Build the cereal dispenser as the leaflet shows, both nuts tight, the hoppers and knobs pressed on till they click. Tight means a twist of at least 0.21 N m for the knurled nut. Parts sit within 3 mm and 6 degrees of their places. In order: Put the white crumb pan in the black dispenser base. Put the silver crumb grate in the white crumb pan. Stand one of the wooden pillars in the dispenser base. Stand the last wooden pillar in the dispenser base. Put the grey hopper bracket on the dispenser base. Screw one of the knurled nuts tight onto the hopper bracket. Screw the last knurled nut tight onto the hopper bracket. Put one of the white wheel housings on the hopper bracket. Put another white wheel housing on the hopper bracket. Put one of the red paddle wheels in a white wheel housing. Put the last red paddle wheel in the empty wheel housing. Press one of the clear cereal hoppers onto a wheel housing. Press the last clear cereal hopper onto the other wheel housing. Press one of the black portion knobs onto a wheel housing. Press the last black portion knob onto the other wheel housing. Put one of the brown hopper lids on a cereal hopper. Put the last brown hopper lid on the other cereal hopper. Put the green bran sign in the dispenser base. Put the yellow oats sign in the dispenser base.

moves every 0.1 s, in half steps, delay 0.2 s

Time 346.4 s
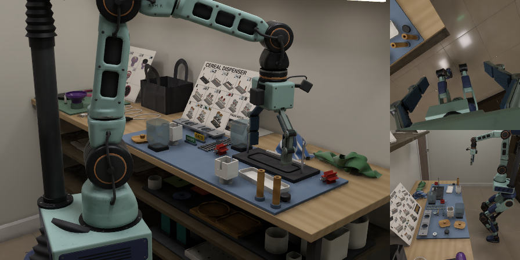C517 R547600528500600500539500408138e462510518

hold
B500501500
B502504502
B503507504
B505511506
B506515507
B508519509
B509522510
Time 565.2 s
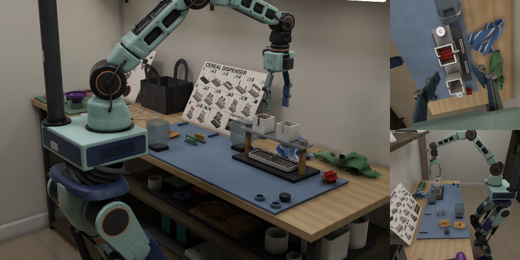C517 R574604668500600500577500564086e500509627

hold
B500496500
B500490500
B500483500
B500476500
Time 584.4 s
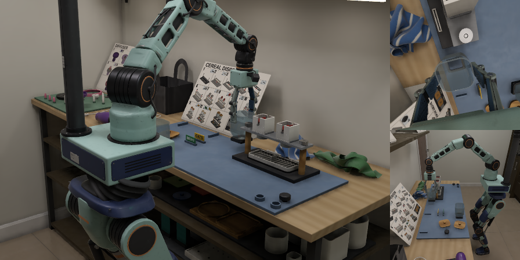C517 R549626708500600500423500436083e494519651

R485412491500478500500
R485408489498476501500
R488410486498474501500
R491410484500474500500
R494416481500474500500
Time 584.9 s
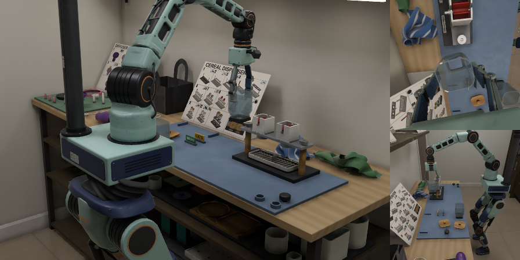C517 R546604705500600500436500423083e490509644

R505434474498472501500
R517454467499470503500
R528476458499466503500
R534490451500466500500
R536500446500466500500
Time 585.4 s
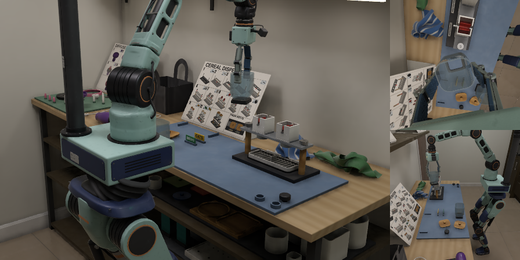C517 R547586699500600500460500409083e488502635

R538500445500464500500
R539500447500464500500
R538500450500466500500
R538500450499466498500
R535498449499464498500
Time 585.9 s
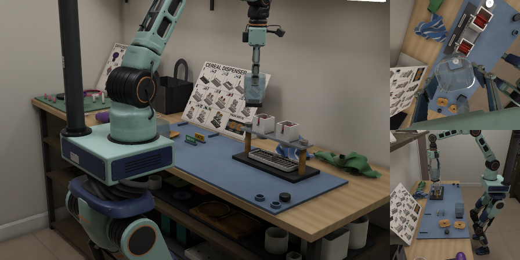C517 R558586684500600500492500400083e492499628

R534496447498464501500
R538498445498464501500
R539500447500466500500
R536500446500466500500
R538498445500464500500
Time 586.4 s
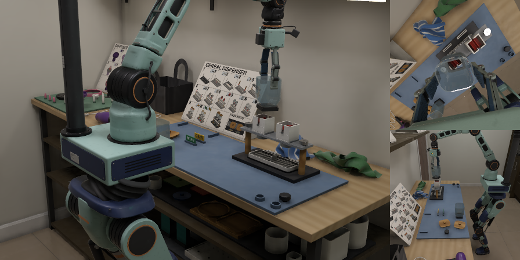C517 R568585670500600500526500403083e497498622

R538498445500464500500
R537500448500466500500
R534502451499468498500
R529510460499478498500
R522518469500488500500
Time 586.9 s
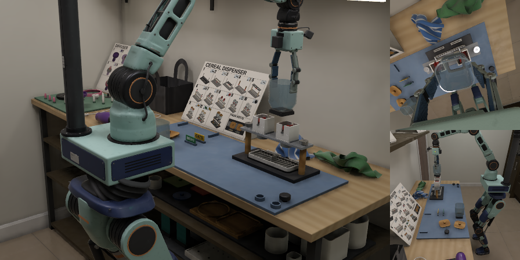C517 R578585656500600500556500417083e502498615

R513518484
R505514496
R500512500499500498500
R500512500
R500506500
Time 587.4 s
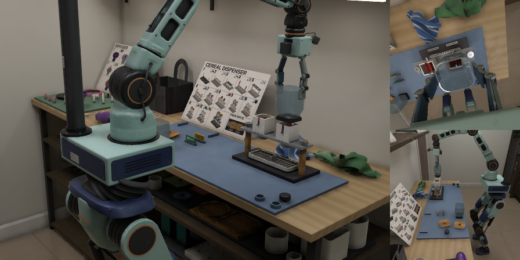C517 R582589651500600500563500422083e505499613

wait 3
R500500500
hold
R498504501
R499506503
R499506503499500503500
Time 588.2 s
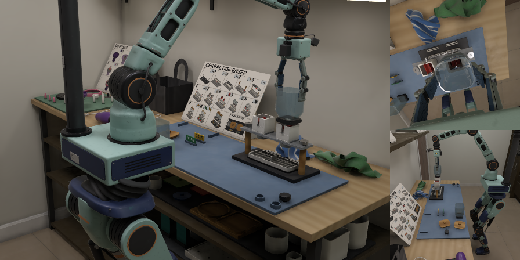C517 R582591651501600500563500422083e505499614

hold
hold
hold
R500502500
R500504500
R500506500
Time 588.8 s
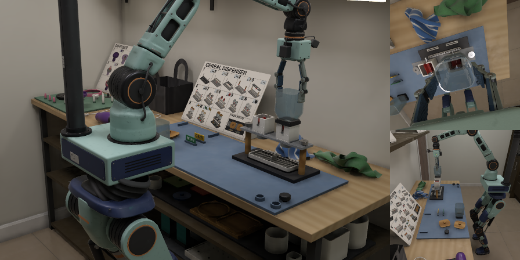C517 R582592651499600500563500422083e506500614

R500506500
R500506500
R498506501
hold
hold
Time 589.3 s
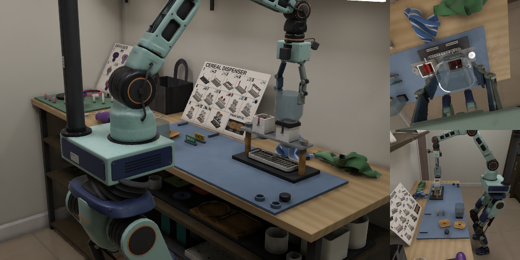C517 R582594651499600500563500422083e506500614

hold
R500502500
R500506500
R499508498
R499506498
R500508500
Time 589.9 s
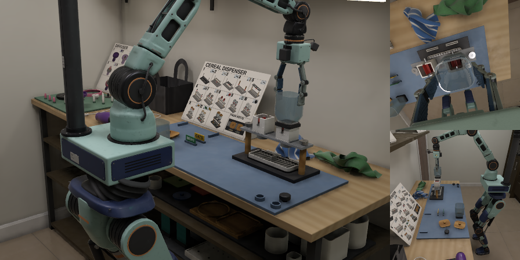C517 R582595651499600500563500422083e506500614

R500510500
R500510500
R500514500
hold
hold
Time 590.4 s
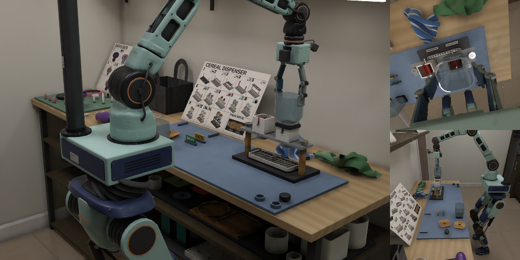C517 R582595651500600500563500422083e506500614

R500510500
R499508498
R499506498
R499502498
R500500500
R500498500
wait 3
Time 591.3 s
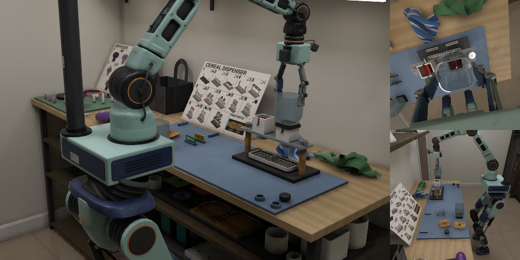C517 R582595651500600500563500422083e506500614

hold
hold
hold
hold
hold
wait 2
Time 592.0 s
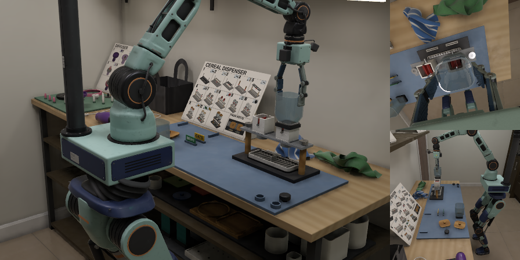C517 R582595651500600500563500422083e506500614

hold
hold
hold
hold
hold
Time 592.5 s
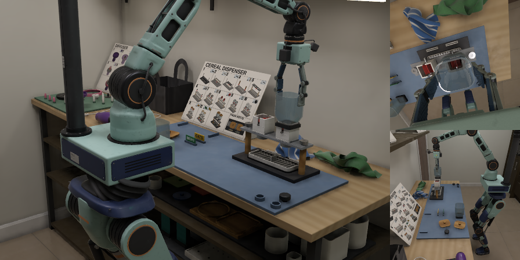C517 R582595651500600500563500422083e506500614

hold
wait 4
R500496500
R500494500
hold
hold
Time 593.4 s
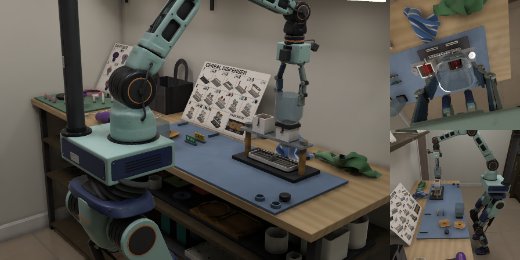C517 R582595651499600500563500422083e506500614

hold
R500502500
R500504500
R498504501
R498504501
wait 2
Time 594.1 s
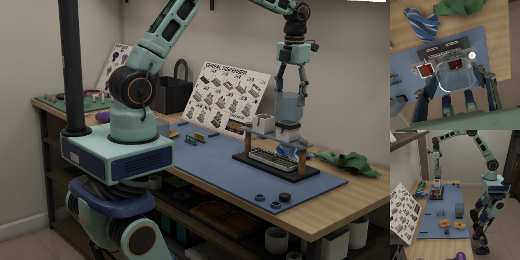C517 R582595651500600500563500422083e506500614

R500504500500498500517
hold
R500504500500500500500
hold
hold
hold
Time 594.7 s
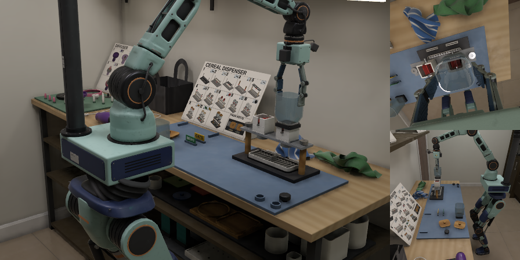C517 R582595651500600500563500422083e506500614

hold
hold
hold
hold
R500482500
R498464501
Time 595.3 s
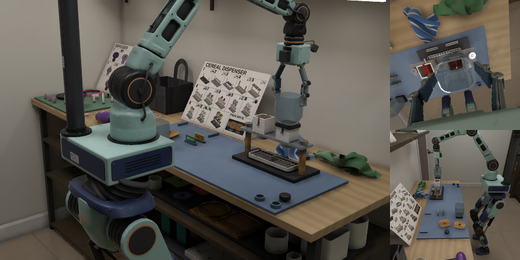C517 R582596651500600500563500422100e506500614

R498448501
R494446502500498500500
R479456511500490500500
R458472519500482500500
R435486531500476500500
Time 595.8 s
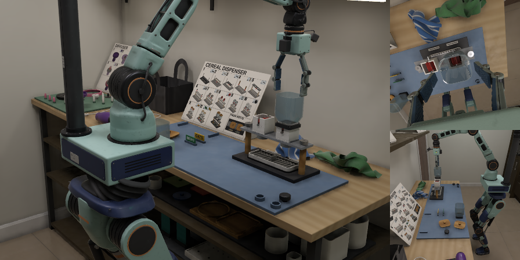C517 R581586651500600500563500423100e504499613

R423496538500472500500
R416500543498468501500
R418502543498466501500
R417502541501468502500
R417502539501468502500
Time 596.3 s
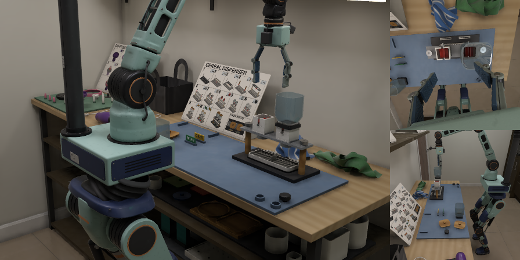C517 R564582660501600500580499440100e493492611

R415504540501468502500
R415504542500468500500
R416504543500468500500
R414502544501466502500
R418504543501468502500
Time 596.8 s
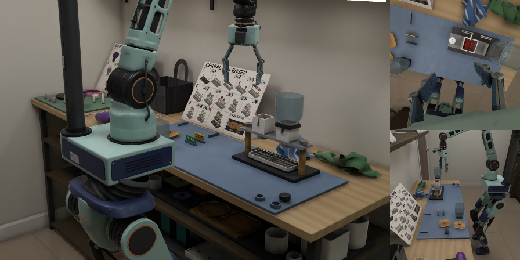C517 R541583670501600500594499466100e483488609

R420506542501468502500
R420512542499468503500
R422516541500468500500
R424520540500470500500
R423522538501470502500
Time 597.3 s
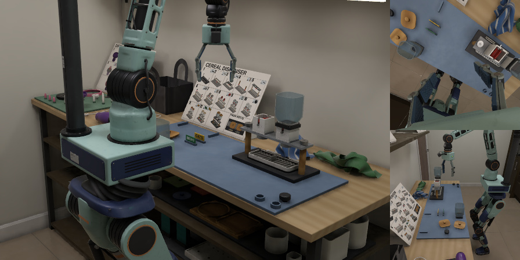C517 R519584682500600500600500497100e477487610

R424530540501470502500
R424536542500472500500
R427538539500472500500
R427540537501472502500
R428544536501472502500
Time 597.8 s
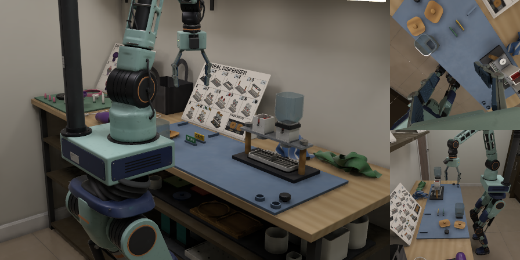C517 R498592692501600500597499525100e475488615

R427546539501472502500
R429546538502474499500
R431548537502474499500
R442556528501478502500
R456566520501482502500
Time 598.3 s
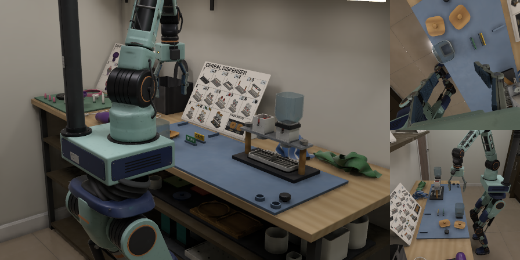C517 R478604703500600500587500549100e474492626

R477570512
R488568503502496499500
R497554499
R500536500
R502518499
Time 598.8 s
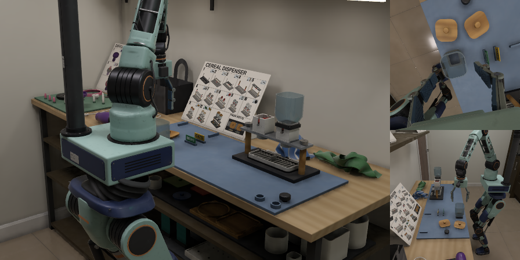C517 R468621707500600500580500561100e475499637

R500506500
hold
hold
R500510500
R500524500
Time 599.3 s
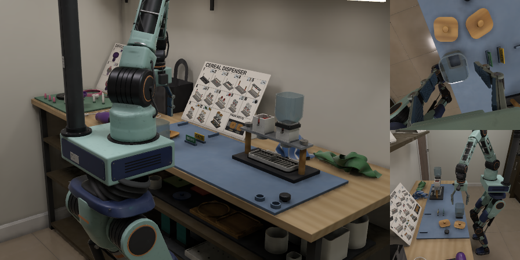C517 R467626707501600500579500561100e475501640

R500536500
R498538501
R497532499
R497524499
R500512500
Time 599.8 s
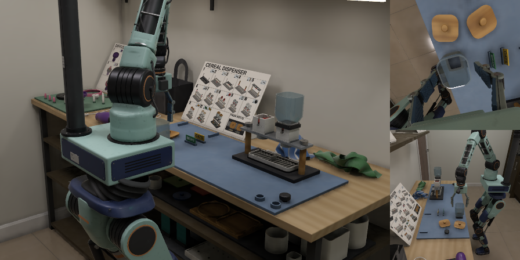C517 R467633707500600500579500561100e475503643

hold
hold
R500500500500500500460
R500500500500500500460
R500500500500500500460
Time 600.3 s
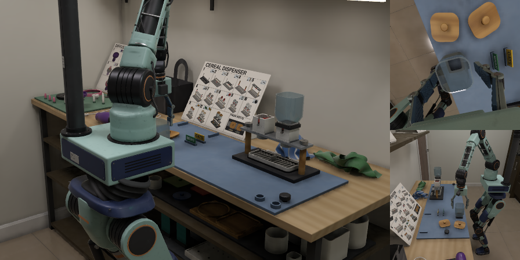C517 R467636707501600500579500561100e475505645

R500500500500500500460
R500500500500500500460
R500500500500500500490
R500500500501500502490
R500500500501500502490
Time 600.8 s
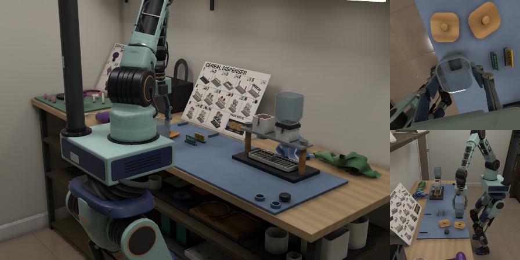C517 R467636707501600500579500561077e475505645

R500500500500500500500
hold
hold
hold
hold
